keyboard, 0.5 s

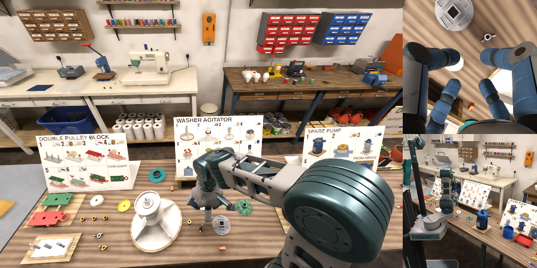R 20 629 286, -1 100 0, -100 -1 -4, 44, tips 0 -31 158, 32 0 158, 0 32 157, -32 0 157. Base. Head 45 41. Camera 775, 0 66 75, 100 0 0

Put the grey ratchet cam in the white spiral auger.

> d63 f56 s16 e1 x13 thumb 0 1 0 index -2 0 0 middle 0 -2 0 ring 2 0 0
